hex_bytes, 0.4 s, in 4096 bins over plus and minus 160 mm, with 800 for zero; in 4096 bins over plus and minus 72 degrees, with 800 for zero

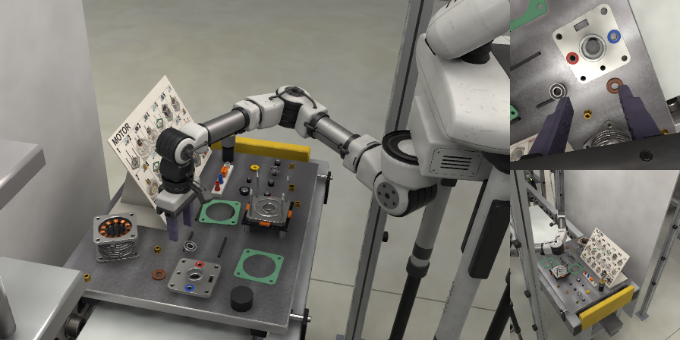R -144 813 965, 1 100 0, -44 0 -90, 50. Base. Camera 965, 2 56 83, 100 -3 0

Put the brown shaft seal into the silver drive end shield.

5D3934BB08008008008B0800800800
